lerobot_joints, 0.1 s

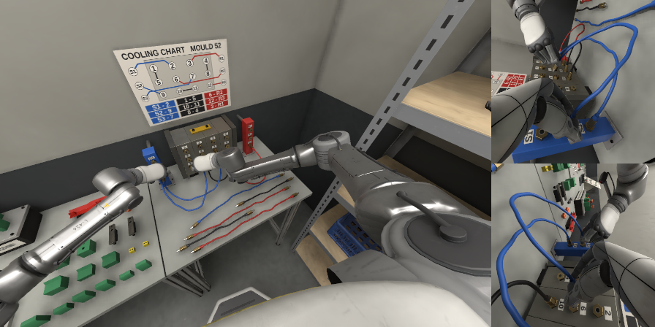R joints 59 40 -88 94 -5 -22 24, 700 2 140, 74 5 -67, 0 100 8, 0, tips 18 40 122, 19 62 124, 7 48 69, -12 46 61. L joints 32 46 -47 105 35 -41 -30, 701 195 132, 63 15 -76, -23 97 0, 0, tips 18 -40 121, 19 -61 123, 7 -48 68, -11 -46 60. Torso joints 874. Base. Camera 129 -25 713, 65 -22 -72, -32 -95 0
{"right_j1.pos": 59.3, "right_j2.pos": 40.0, "right_j3.pos": -87.8, "right_j4.pos": 93.7, "right_j5.pos": -4.6, "right_j6.pos": -21.7, "right_j7.pos": 24.0, "right_grip.pos": 0, "right_thumb_x.pos": 17.8, "right_thumb_y.pos": 39.5, "right_thumb_z.pos": 122.3, "right_index_x.pos": 19.2, "right_index_y.pos": 62.1, "right_index_z.pos": 123.8, "right_middle_x.pos": 7.1, "right_middle_y.pos": 48.2, "right_middle_z.pos": 68.6, "right_ring_x.pos": -11.5, "right_ring_y.pos": 46.3, "right_ring_z.pos": 61.3, "left_j1.pos": 32.5, "left_j2.pos": 46.3, "left_j3.pos": -47.3, "left_j4.pos": 105.3, "left_j5.pos": 35.3, "left_j6.pos": -41.3, "left_j7.pos": -29.9, "left_grip.pos": 0, "left_thumb_x.pos": 18.1, "left_thumb_y.pos": -40.3, "left_thumb_z.pos": 121.2, "left_index_x.pos": 19.4, "left_index_y.pos": -60.7, "left_index_z.pos": 122.8, "left_middle_x.pos": 7.1, "left_middle_y.pos": -48.5, "left_middle_z.pos": 67.8, "left_ring_x.pos": -10.7, "left_ring_y.pos": -46.3, "left_ring_z.pos": 60.3, "t1.pos": 874.2, "forward.pos": 0.0, "left.pos": 0.0, "turn_left.pos": 0.0}

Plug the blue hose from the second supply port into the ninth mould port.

{"right_j1.pos": 59.3, "right_j2.pos": 39.9, "right_j3.pos": -87.8, "right_j4.pos": 93.5, "right_j5.pos": -4.6, "right_j6.pos": -21.6, "right_j7.pos": 24.0, "right_grip.pos": 0, "right_thumb_x.pos": 18.9, "right_thumb_y.pos": 45.0, "right_thumb_z.pos": 120.3, "right_index_x.pos": 20.0, "right_index_y.pos": 56.9, "right_index_z.pos": 121.7, "right_middle_x.pos": 7.1, "right_middle_y.pos": 48.2, "right_middle_z.pos": 68.7, "right_ring_x.pos": -11.5, "right_ring_y.pos": 46.3, "right_ring_z.pos": 61.4, "left_j1.pos": 33.3, "left_j2.pos": 46.2, "left_j3.pos": -47.5, "left_j4.pos": 104.0, "left_j5.pos": 36.2, "left_j6.pos": -40.7, "left_j7.pos": -30.7, "left_grip.pos": 0, "left_thumb_x.pos": 20.2, "left_thumb_y.pos": -63.6, "left_thumb_z.pos": 111.8, "left_index_x.pos": 23.9, "left_index_y.pos": -39.1, "left_index_z.pos": 110.3, "left_middle_x.pos": 7.1, "left_middle_y.pos": -48.3, "left_middle_z.pos": 67.6, "left_ring_x.pos": -10.6, "left_ring_y.pos": -46.0, "left_ring_z.pos": 60.5, "t1.pos": 874.2, "forward.pos": 0.3, "left.pos": 0.0, "turn_left.pos": 0.0}
